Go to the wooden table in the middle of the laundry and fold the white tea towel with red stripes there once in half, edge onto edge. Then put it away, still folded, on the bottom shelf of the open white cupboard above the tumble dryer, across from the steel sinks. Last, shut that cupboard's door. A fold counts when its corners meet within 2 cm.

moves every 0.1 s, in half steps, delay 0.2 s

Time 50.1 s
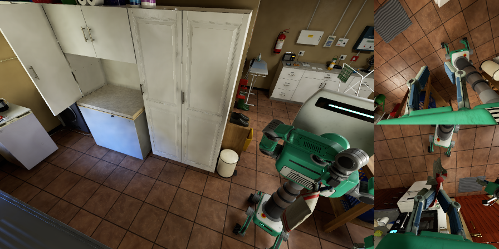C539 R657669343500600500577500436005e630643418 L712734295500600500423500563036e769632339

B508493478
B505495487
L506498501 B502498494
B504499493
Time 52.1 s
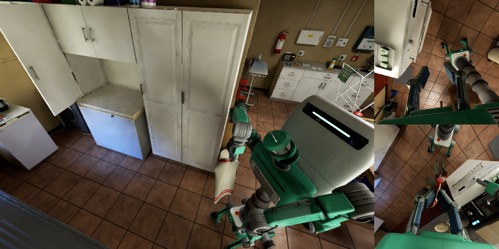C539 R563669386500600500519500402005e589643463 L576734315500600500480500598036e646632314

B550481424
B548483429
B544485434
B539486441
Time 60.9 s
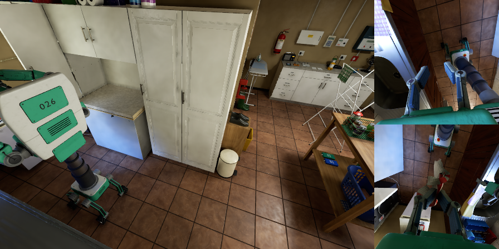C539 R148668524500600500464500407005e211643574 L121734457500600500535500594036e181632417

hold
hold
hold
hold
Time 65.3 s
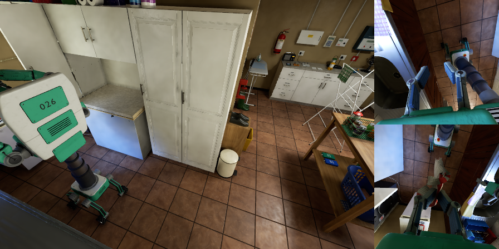C539 R149668524500600500464500407005e211643574 L122734456500600500535500594036e181632417

hold
B502500500
B506500500
B513501500
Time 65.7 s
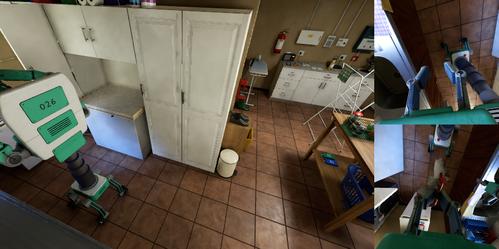C539 R149668524500600500464500407005e211643574 L122734456500600500535500594036e181632417

B520502500
B528503500
B534503499
B541503499
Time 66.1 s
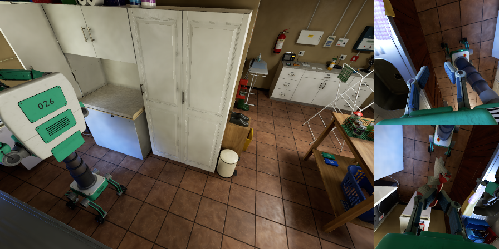C539 R143668526500600500464500407005e206643575 L116734458500600500535500594036e176632419

B547504499
B552504500
B557505499
B562505499
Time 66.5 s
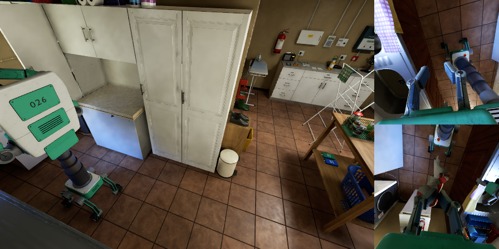C539 R126668531500600500464500407005e191643580 L099734463500600500536500593036e160632423

B566505499
B569505499
B572506499
B574506499
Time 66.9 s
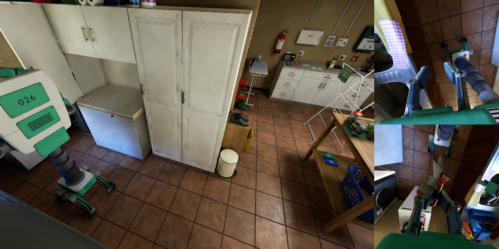C539 R101668538500600500464500407005e167643587 L074734471500600500536500593036e136632430

B576506499
B577506499
B576506499
B575506499
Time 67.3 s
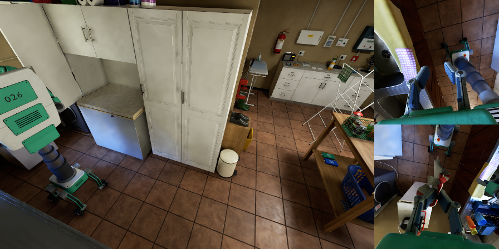C539 R071668547500600500464500407005e138643595 L044734480500600500536500593036e106632439

B574506499
B573506499
B570506499
B566506499
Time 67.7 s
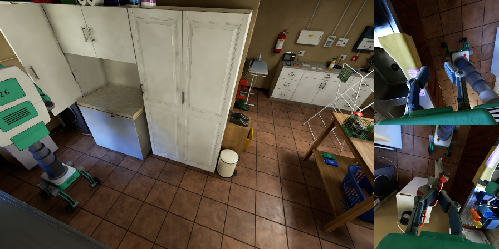C539 R042668556500600500463500407005e108643604 L014734489500600500536500593036e076632448

B562505499
B558505499
B553504500
B547504500
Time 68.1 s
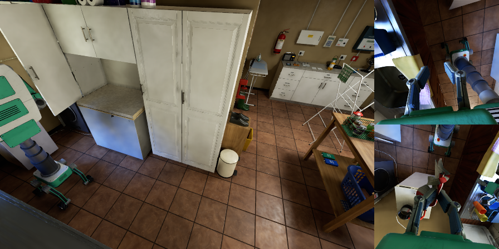C539 R016668564500600500463500407005e082643612 L000734497500600500537500593036e049632456

B541503500
B535503499
B528502499
B521502500
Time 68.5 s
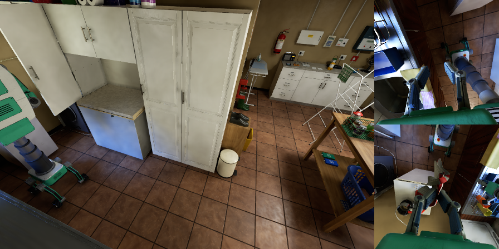C539 R000669569500600500463500407005e063643618 L000734502500600500537500593036e030632462

B514501500
B507501500
hold
hold
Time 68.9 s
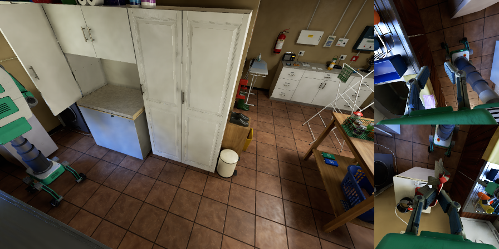C539 R000669572500600500463500407005e054643621 L000734505500600500537500593036e021632465

hold
hold
R501498502
hold
